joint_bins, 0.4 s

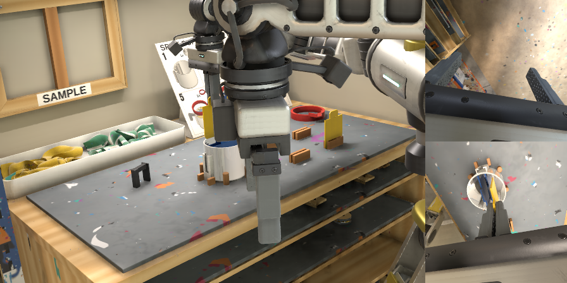R joints 77 72 -55 106 -88 112 -4, 390 -374 1049, 0 0 -100, 60 -80 0, 2. L joints -16 122 33 111 123 -90 35, 358 317 1119, 0 0 -100, 0 100 0, 110. Torso joints 407. Base. Camera 410 838 1377, -1 -94 -33, -100 3 -7

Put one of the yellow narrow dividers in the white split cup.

126 129 127 127 126 125 126 0 128 128 128 128 128 128 128 255 128 128 128 128
